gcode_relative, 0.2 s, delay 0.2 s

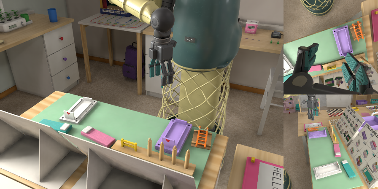R 676 50 278, 0 0 -100, 51 86 0, 75. Camera 1536 445 774, -74 -42 -52, -49 87 -1

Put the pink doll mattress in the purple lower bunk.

G91 G1 X34.0 Y-37.2 Z-38.6 A0.0 B-0.2 C-11.7 S75.9
